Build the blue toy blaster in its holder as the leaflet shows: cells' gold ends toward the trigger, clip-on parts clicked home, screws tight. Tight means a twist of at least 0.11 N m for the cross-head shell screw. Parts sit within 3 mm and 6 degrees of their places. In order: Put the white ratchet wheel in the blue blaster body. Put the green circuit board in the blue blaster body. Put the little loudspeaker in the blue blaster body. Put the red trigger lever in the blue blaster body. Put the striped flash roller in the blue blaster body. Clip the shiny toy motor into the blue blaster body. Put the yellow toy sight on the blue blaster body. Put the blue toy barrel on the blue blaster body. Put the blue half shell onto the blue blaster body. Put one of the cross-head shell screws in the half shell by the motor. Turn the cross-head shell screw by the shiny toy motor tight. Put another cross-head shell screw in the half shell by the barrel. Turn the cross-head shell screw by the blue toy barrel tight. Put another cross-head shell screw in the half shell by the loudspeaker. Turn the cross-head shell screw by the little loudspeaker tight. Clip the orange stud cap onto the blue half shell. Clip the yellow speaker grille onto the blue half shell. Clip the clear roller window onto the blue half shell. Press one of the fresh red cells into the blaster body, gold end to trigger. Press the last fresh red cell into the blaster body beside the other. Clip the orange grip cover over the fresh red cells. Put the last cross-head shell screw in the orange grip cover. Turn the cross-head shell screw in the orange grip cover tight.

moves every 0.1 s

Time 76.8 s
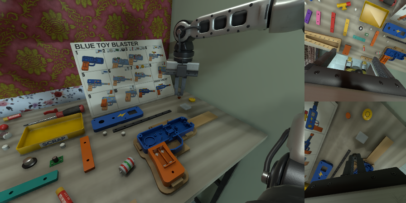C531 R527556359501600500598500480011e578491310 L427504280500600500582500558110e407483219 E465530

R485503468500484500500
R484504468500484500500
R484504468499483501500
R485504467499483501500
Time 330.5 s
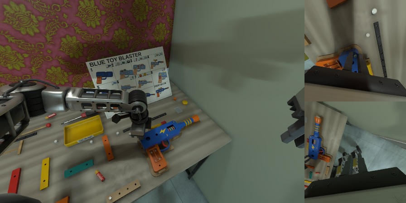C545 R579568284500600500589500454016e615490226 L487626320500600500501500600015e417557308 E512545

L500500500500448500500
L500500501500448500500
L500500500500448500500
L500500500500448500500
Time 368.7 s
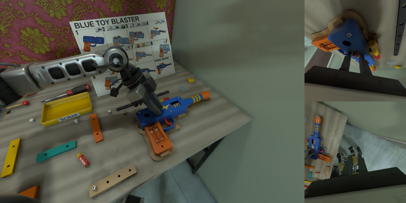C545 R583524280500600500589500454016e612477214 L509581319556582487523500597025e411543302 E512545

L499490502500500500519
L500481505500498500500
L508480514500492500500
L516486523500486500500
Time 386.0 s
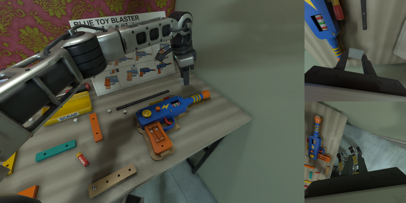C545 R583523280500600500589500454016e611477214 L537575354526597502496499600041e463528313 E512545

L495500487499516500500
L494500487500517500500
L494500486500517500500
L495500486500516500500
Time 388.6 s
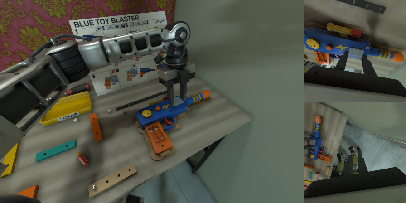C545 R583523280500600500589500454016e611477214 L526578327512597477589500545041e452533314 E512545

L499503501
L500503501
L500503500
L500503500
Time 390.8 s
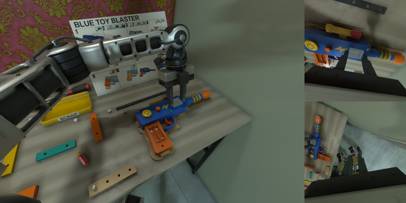C545 R583523280500600500589500454016e611477214 L526580327512596477589500545041e452534314 E512545

L500500500
L500499500
L500498500
L500497500
hold
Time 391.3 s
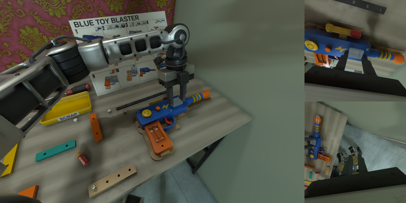C545 R583523280500600500589500454016e611477214 L526580327512597477589499545041e452533314 E512545

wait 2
L500501500
L500502500
L500502500
hold
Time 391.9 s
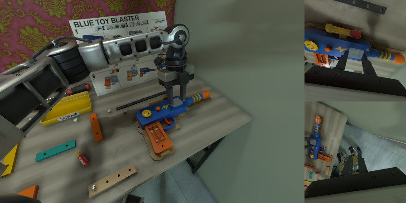C545 R583523280500600500589500454016e611477214 L526580327512596477589500545041e452534314 E512545

hold
L500501500500500500514
L500501500500500500508
hold
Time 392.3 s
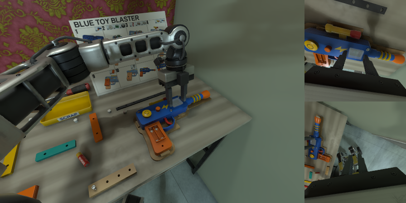C545 R583523280500600500589500454016e611477214 L526580327512596477589500545049e452534314 E512545

hold
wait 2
L497490499500500501513
L492482499501500501500
L479482498502500501500
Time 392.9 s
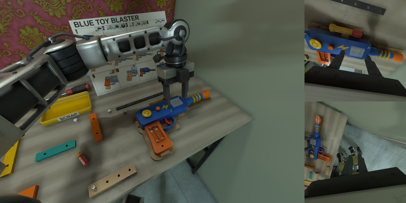C545 R583523280500600500589500454016e611477214 L524576327511597477589500545062e450532314 E512545

L467486497503500501500
L459490496504500502500
L456492495504500503500
L455495496504499502500
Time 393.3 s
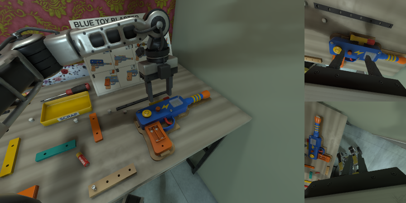C545 R583523280500600500589500454016e611477214 L507571325509598483589500545062e434529313 E512545

L454497497503499502500
L454499498503499503500
L455500499503499503500
L455500500503498502500
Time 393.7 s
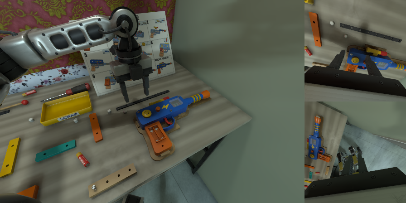C545 R583523280500600500589500454016e611477214 L487571324506599489588500547062e417529307 E512545

L455500500502498502500
L455501500503498502500e465496477
L454502499503498502500
L454501499503499502500
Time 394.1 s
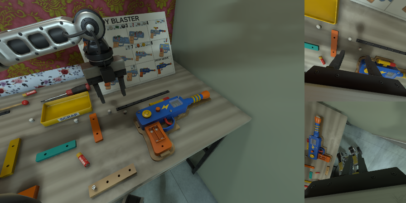C545 R583524280500600500589500454016e611477214 L467571324504600494587499550062e400528297 E512545

L455500500503499503500
L456499500503498503500
L455500500503498502500
L455500501503498502500
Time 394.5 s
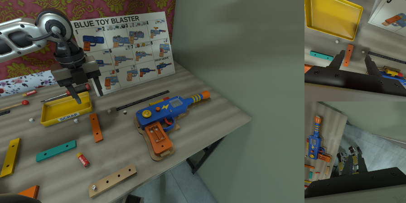C545 R583524280500600500589500454016e611477214 L447571324501600499586500552062e388528284 E512545

L456499501503498502500
L456500501503498502500
L455501502503498503500
L456502507503498503500
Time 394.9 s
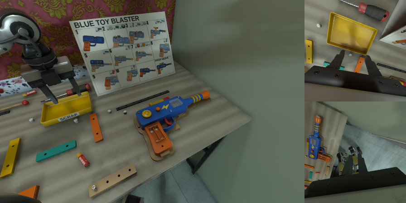C545 R583524280500600500589500454016e612477214 L427571325498600504584500554062e380528270 E512545

L457502512504498503500
L458502516504498503500
L458502519504498503500
L459503519504498503500
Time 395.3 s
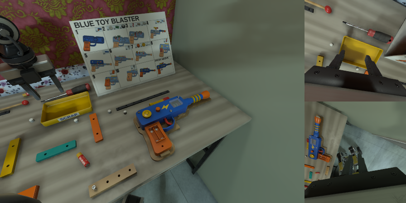C545 R583524280500600500589500454016e612477214 L408572332494599509582500557062e378528264 E512545

L460504518503498503500
L460504518504498503500
L459504518504499503500
L458504517504499503500
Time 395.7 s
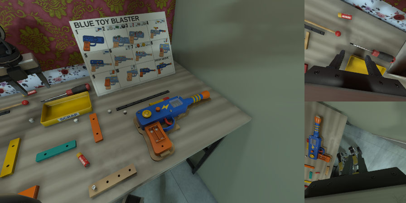C545 R583524280500600500589500454016e612477214 L390574339490598514581500559062e377528262 E512545

L458504518504498503500
L459505518504498503500
L460508518504498503500
L466518517503498502500
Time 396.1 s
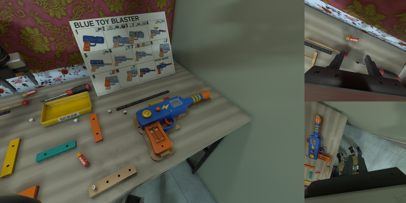C545 R583524280500600500589500454016e612477214 L372577347485597519579500561062e378528265 E512545

L474526516
L483524513501500501500e504502512
L490517508
L496508504
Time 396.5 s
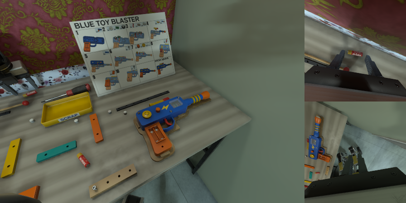C545 R583524280500600500589500454016e612477214 L363587353484597520579500561062e380530270 E512545

hold
hold
hold
L500501500
L500503501
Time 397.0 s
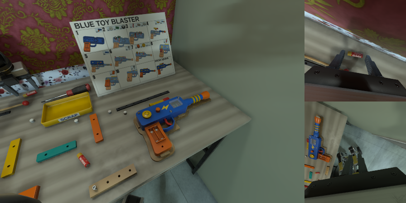C545 R583524280500600500589500454016e612477214 L363588353484597521579500561062e380531270 E512545

L500505501
L501506500500501500500
L501505500
L500503500
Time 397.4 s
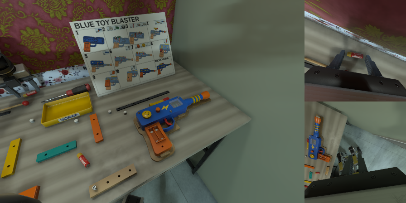C545 R583524280500600500589500454016e612477214 L363590353484597521579500561062e381531270 E512545

L500502500
hold
hold
hold
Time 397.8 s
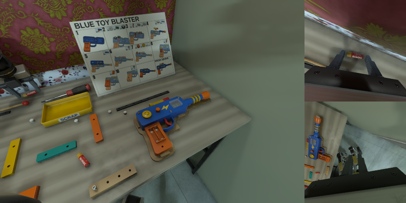C545 R583524280500600500589500454016e612477214 L363591353484597521579500561062e381531270 E512545

L500500500500498500496
L500500500500497500500
L501500500500498500496
L500500500500499500496
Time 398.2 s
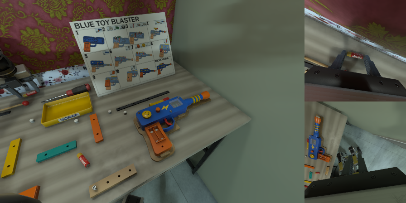C545 R583524280500600500589500454016e612477214 L363591353484597520578500563054e381531271 E512545

L500500500500500500496
L500500501500501500496
L500500501500500500496
L500500500500500500496
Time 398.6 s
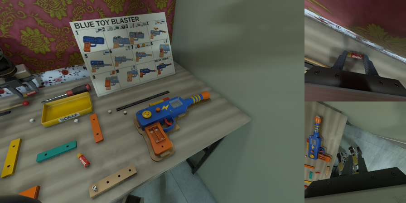C545 R583524280500600500589500454016e612477214 L363591353484597520578500563049e381531271 E512545

hold
L500500500500500500496
hold
L500500500500500500505
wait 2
L502489497
L506477494500502500500
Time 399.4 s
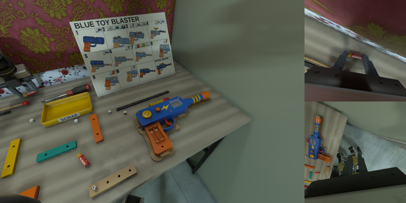C545 R583524280500600500589500454016e612477214 L364589353484597520578500563048e380531270 E512545

L514469489499508499500
L523469485498513499500
L529479483497515499500
L533489483497516499500
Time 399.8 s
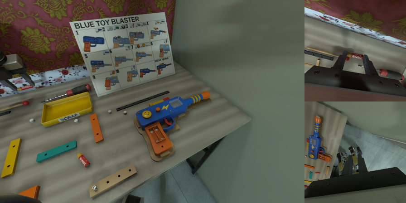C545 R583524280500600500589500454016e612477214 L373577347488597521587501549048e378528264 E512545

L536496482497517499500
L537498481497517499500
L536498481496516499500
L536499481496516499500
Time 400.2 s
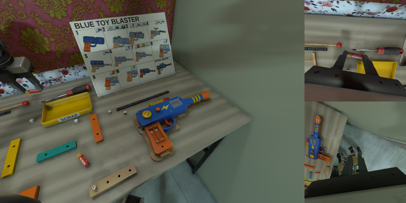C545 R583524280500600500589500454016e612477214 L388575339493598519597502526048e376527258 E512545

L537500481497517499500
L538500480497517499500e499503496
L538500480496516499500
L538499481496516499500
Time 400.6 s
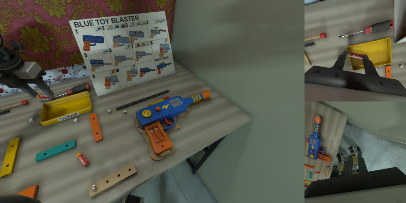C545 R583523280500600500589500454016e611477214 L405574330499599515600501500048e376527256 E512545

L538497482497516499500
L538498482497516499500
L539499483497516500500
L541500485497515500500
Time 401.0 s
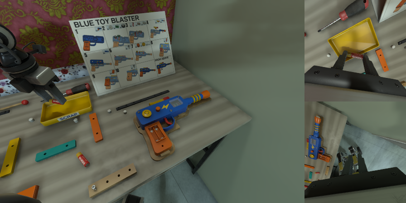C545 R583523280500600500589500454016e611477214 L422573322502599511597501476048e377527260 E512545

L543501486498514501500e507501522
Re501498500 L543501486499514501500e509499525
L544501486499514501500e512499529
L545500486498514501500e515501534
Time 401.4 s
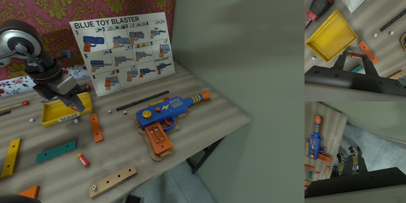C545 R583524280500600500589500454016e612477214 L441574316502600508589502455048e381528271 E512545

L545499486498514500500e519501536
L544499487498514500500
L544499487498514501500
L545499487499514501500
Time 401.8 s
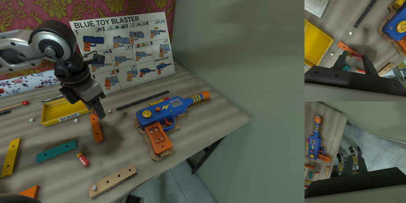C545 R583524280500600500589500454016e612477214 L461574309502600504578501437048e391529287 E512545

L545500487499514500500
L546500487498514500500e539498535
L545500487498514501500
L544499487499514501500
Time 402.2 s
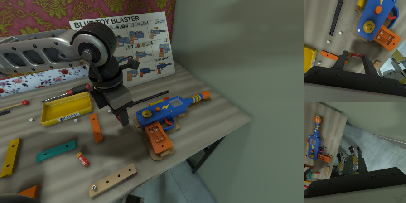C545 R583524280500600500589500454016e612477214 L481574304501600502562501422048e409528303 E512545

L543500486499514500500
L543502487499513500500
L541510492499510500500
L537517498499505500500
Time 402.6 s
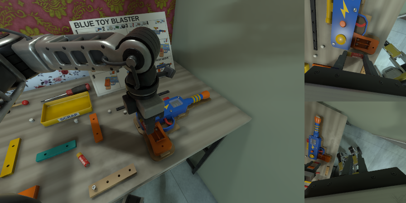C545 R583524280500600500589500454016e611477214 L500575298500600500546500411048e429529312 E512545

L527517501500502500500
L517512502
L508506502
hold
